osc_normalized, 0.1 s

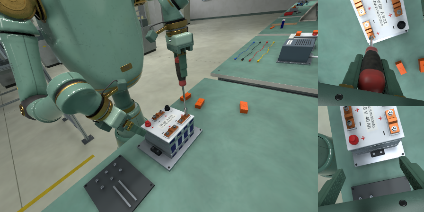R 346 -170 200, 1 50 -86, 100 -1 0, 94. L 403 47 312, 8 0 -100, -83 56 -6, 29. Base. Camera 680 -335 504, -61 55 -57, 73 66 -15

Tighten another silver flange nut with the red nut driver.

[0.000, 0.000, 0.000, 0.000, 0.000, 0.000, -0.71, 0.000, 0.000, 0.000, 0.000, 0.002, -0.057, 0.64, 0.000, 0.000, 0.000]
